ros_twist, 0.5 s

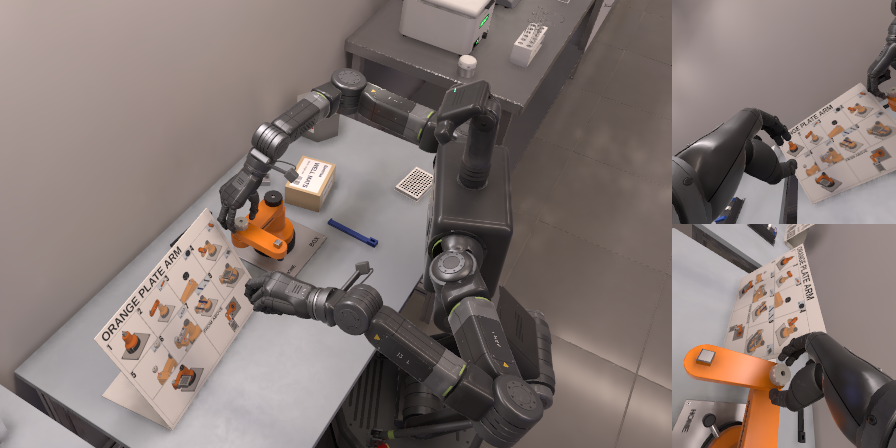R 535 22 212, 0 -1 -100, 64 77 0, 46, tips 15 16 125, 23 77 126, 6 77 125, -10 40 66, -22 39 59. L 400 370 372, 51 -14 -85, -82 22 -53, 30, tips 15 -24 124, 24 -69 126, 6 -69 125, -10 -40 66, -22 -40 59. Base. Camera 222 1128 1423, 5 -69 -73, -99 -14 7

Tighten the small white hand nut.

right_twist: {linear: {x: 0.001, y: 0.001, z: 0.000}, angular: {x: 0.00, y: -0.01, z: 1.68}}
right_gripper: {position: 0.046}
right_thumb: {thumb_x: 0.000, thumb_y: 0.000, thumb_z: 0.000}
right_index: {index_x: 0.000, index_y: 0.000, index_z: 0.000}
right_middle: {middle_x: 0.000, middle_y: 0.000, middle_z: 0.000}
right_ring: {ring_x: 0.000, ring_y: 0.000, ring_z: 0.002}
right_little: {little_x: 0.000, little_y: 0.000, little_z: 0.000}
left_twist: {linear: {x: 0.001, y: 0.000, z: 0.000}, angular: {x: 0.00, y: 0.00, z: 0.00}}
left_gripper: {position: 0.030}
left_thumb: {thumb_x: 0.000, thumb_y: 0.000, thumb_z: 0.000}
left_index: {index_x: 0.000, index_y: 0.000, index_z: 0.000}
left_middle: {middle_x: 0.000, middle_y: 0.000, middle_z: 0.000}
left_ring: {ring_x: 0.000, ring_y: 0.000, ring_z: 0.000}
left_little: {little_x: 0.000, little_y: 0.000, little_z: 0.000}
cmd_vel: {linear: {x: 0.000, y: 0.000}, angular: {z: 0.000}}
